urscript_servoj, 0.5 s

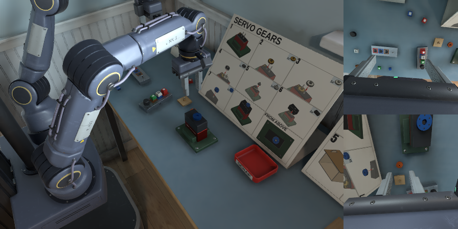R joints -6 27 9 74 -24 85 -72, 512 -197 111, 0 -1 -100, -100 1 0, 37. L joints -32 39 -2 48 -16 103 27, 512 48 208, 0 0 -100, 0 -100 0, 110. Torso joints 285. Base. Camera 129 -775 662, 33 64 -69, 85 -53 -8
servoj([-0.1059, 0.4765, 0.1562, 1.2882, -0.4191, 1.4839, -1.2543]) # right
rq_move(170) # right
servoj([-0.5541, 0.6756, -0.0431, 0.8364, -0.2842, 1.7989, 0.4770]) # left
rq_move(0) # left
set_torso([0.285])
set_base([0.000, 0.000, 0.0000])

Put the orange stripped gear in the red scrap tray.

servoj([-0.0735, 0.5371, 0.1396, 1.4241, -0.4398, 1.2844, -1.2172]) # right
